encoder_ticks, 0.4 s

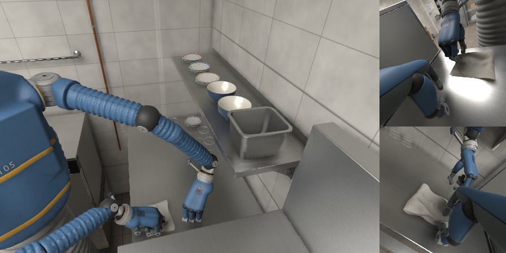R joints 52 -5 78 75 19 49 -120, 489 308 864, 2 2 -100, 68 73 3, 13, tips 30 47 176, 31 103 178, 11 70 119, -19 64 106. L joints 84 15 -25 52 -109 69 30, 640 483 891, -1 1 -100, -10 100 1, 9, tips 30 -50 176, 32 -101 179, 11 -70 120, -18 -65 107. Torso joints 559. Camera 1019 -175 2003, -42 70 -58, 86 52 0
2634,1990,2934,2899,2265,2604,679,13,30,47,176,31,103,178,11,70,119,-19,64,106,3005,2224,1762,2645,813,2837,2390,9,30,-50,176,32,-101,179,11,-70,120,-18,-65,107,559

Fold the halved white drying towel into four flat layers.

2635,1994,2933,2906,2263,2608,682,13,30,47,176,31,102,178,11,70,119,-19,64,106,3004,2224,1763,2645,813,2837,2390,9,30,-50,176,31,-101,179,11,-70,120,-18,-65,107,559
